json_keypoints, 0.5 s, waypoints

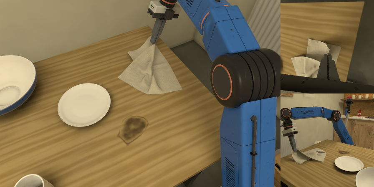R 130 -876 65, 31 -1 -95, -95 1 -31, 2. Camera 520 -246 647, -27 -54 -80, -89 46 -2
{"arm": {"points": [93.0, -875.0, 178.7, 140.6, -876.1, 68.0, 119.9, -875.9, 61.3]}}

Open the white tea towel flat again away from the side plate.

{"arm": {"points": [87.8, -876.9, 159.6, 136.1, -880.4, 49.3, 116.9, -879.4, 42.7]}}
